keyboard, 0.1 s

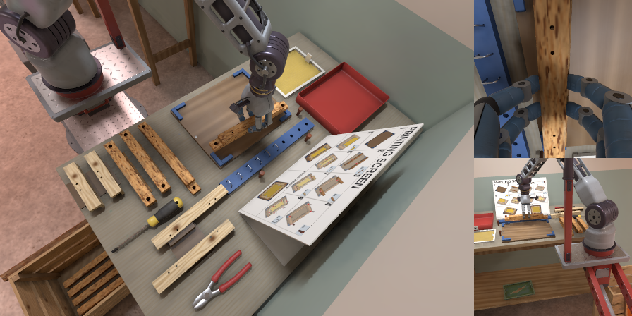R 106 605 417, 0 100 1, -59 -1 80, 23, tips 18 -19 146, 18 20 146, -18 20 146, -18 -19 146. Base. Camera 1505, 9 90 43, 100 -10 0

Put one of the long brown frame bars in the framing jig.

> d4 f2 q1 x14
